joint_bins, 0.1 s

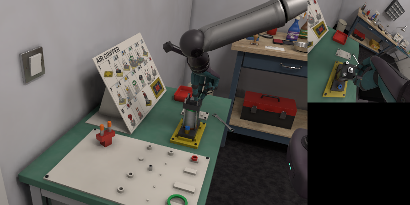R joints -1 21 15 95 -35 88 132, 473 -18 164, 1 0 -100, -31 -95 0, 14, tips 15 32 125, 24 61 125, 7 61 126, -10 40 66, -21 39 59. Torso joints 634. Base. Camera 344 881 588, 27 -85 -46, -94 -33 6

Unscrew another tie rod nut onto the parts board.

128 133 124 122 137 133 142 38 128 128 128 128 128 128 128 128 128 128 128 128 128 128 128 128 128 128 128
